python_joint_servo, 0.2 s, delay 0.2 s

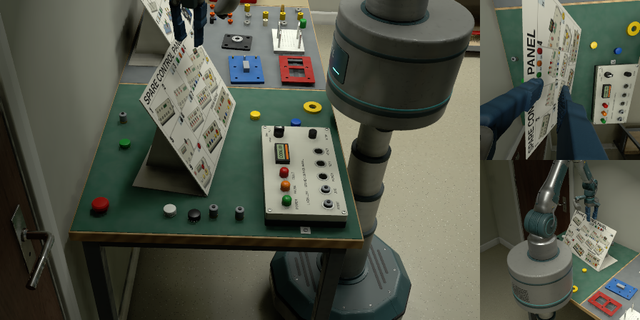R joints -5 35 110 0 35 -59, 544 47 301, 0 0 -100, -90 44 0, 30. Torso joints 463. Base. Camera 584 1236 911, -11 -76 -64, -99 10 4
arm.servo_j([-0.090, 0.611, 1.924, 0.002, 0.603, -1.028])
arm.gripper.move(0.030)
torso.move(0.463)
base.move(0.000, 0.000, 0.000)

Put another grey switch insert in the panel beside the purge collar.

arm.servo_j([-0.046, 0.661, 1.778, 0.001, 0.701, -1.116])
